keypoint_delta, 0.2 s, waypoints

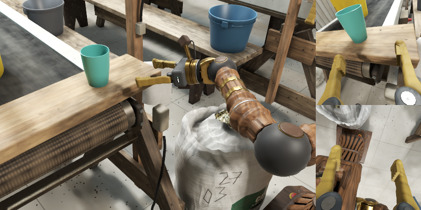R 555 386 1061, 0 100 0, 74 0 68, 100. L -21 447 773, -90 24 37, 38 1 92, 100. Camera 1344, 1 59 81, 100 -1 0

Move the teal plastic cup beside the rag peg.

R500500500 L444499496489477495496477492
